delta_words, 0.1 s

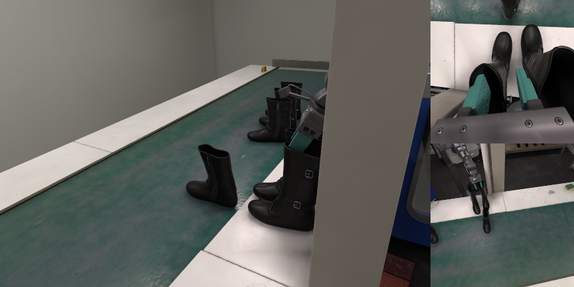R 198 354 746, -46 88 11, 31 4 95, 42. Base. Camera 596, -2 42 91, 100 6 0

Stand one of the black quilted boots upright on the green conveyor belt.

R down 5 B500500500
